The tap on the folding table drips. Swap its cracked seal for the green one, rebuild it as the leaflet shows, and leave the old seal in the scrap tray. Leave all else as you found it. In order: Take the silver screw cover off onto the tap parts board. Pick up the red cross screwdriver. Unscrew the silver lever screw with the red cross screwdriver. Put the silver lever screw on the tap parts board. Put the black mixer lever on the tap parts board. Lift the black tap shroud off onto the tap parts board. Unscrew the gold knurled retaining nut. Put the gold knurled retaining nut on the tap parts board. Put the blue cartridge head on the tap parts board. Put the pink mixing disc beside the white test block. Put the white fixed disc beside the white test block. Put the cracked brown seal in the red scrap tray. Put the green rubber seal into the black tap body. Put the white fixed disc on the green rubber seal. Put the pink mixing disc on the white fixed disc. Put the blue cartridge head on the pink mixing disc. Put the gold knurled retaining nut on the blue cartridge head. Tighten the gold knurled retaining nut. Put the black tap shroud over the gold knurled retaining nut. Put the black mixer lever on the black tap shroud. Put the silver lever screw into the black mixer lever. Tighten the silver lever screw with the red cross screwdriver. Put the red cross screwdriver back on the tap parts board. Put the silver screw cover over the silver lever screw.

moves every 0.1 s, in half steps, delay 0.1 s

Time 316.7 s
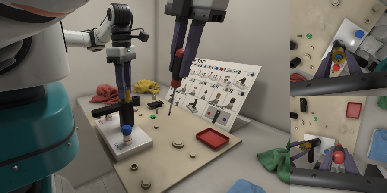C521 R521526346488598518552521417029e537474261 L479557383499600500476500403041e439508442

L500500500500422500500
L500500500500422500500
L500500500500424500500
L500500500500424500500
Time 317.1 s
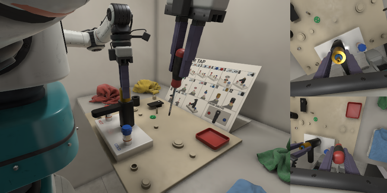C521 R521526346488598518552521417029e537474261 L479557382499600499535500406041e439507443

L500500500500422500500
L500500500500422500500
L500500500500422500500
L500500500500422500500
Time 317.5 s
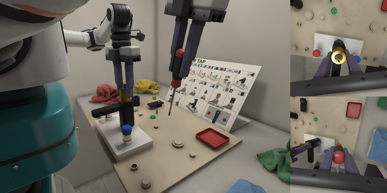C521 R521526346488598518552521417029e537474261 L479557382500600499582500442041e438507443

L500500500500422500500
L500500500500422500500
L500500500500436500500
L500500500500468500500
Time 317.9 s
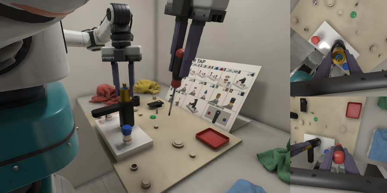C521 R521526346488598518552521417029e537474261 L479557381500600499600500497041e438507443

hold
hold
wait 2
L500498500e499490501
Le499486501
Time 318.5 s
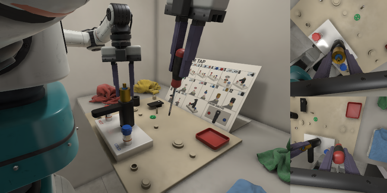C521 R521526346488598518552521417029e537474261 L480557381500600499600500505041e438507443

L500500500e500502500
hold
hold
hold
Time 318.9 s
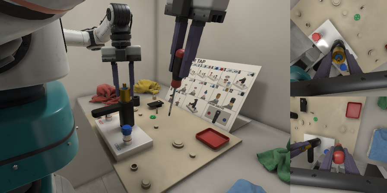C521 R521526346488598518552521417029e537474261 L480557381500600499600500505041e438507443

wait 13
L500500500500500500521
hold
hold
hold
hold
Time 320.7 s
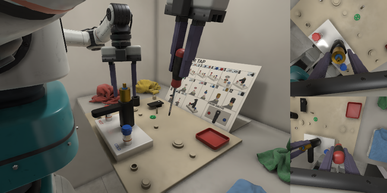C521 R521526346488598518552521417029e537474261 L480557382500600499600500505062e438507443

hold
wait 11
L500500500500512500500
L500500500500536500500
L500500500500554500500
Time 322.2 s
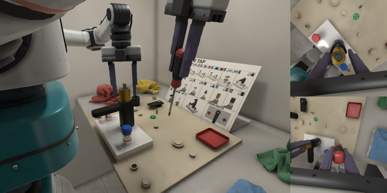C521 R521526346488598518552521417029e537474261 L479557382500600499600500497062e438507443

L500500500500560500500
L499500499500560500500
L499500499500560500500
L500500500500560500500
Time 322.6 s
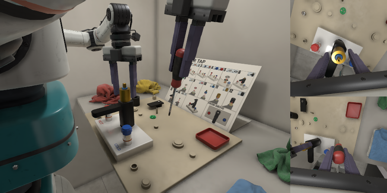C521 R521526346488598518552521417029e537474261 L479557382500600499588500453062e438507443

L500500500500560500500
L500500500500560500500
L500500500500560500500
L500500500500560500500
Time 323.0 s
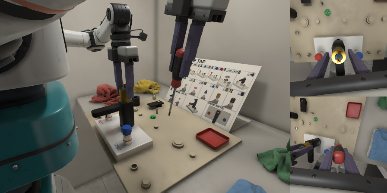C521 R521526346488598518552521417029e537474261 L479557382500600499558499419062e438508443

L500500500500560500500
L500500500500560500500
L500500500500560500500
L501500499500560500500
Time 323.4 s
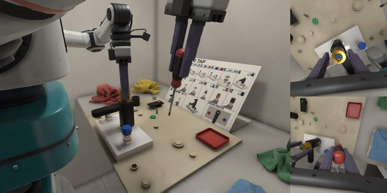C521 R521526346488598518552521417029e537474261 L478557382499600499515499401062e438508443

L500500500500560500500
L500500500500560500500
L499500501501560499500
L500500500501560499500
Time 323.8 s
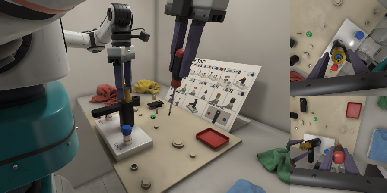C521 R521526346488598518552521417029e537474261 L479557383499600499469499405062e439509442

L500500500500560500500
L501500501500560500500
L500500500500560500500
L500500500500560500500
